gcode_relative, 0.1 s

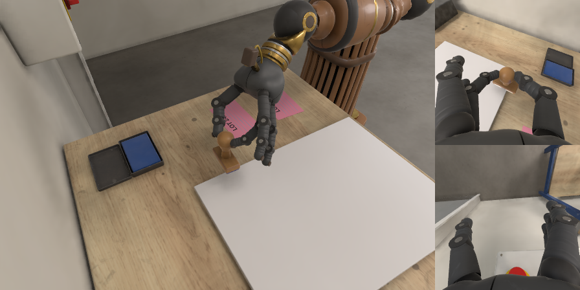R 699 -237 1114, 0 0 -100, 0 100 0, 126, tips 0 -75 145, 23 74 147, 0 74 147, -23 74 147. L 696 480 1023, 77 30 -56, 37 -93 0, 22, tips 0 20 144, 23 -80 145, 0 -20 146, -23 -80 145. Camera 871 813 1396, -29 -62 -73, -88 46 -5

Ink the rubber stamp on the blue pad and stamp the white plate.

T1 G91 G1 X-0.3 Y0.6 Z0.2
T2 G91 G1 X-16.2 Y17.9 Z0.1 A0.0 B0.0 C0.0 S7.2
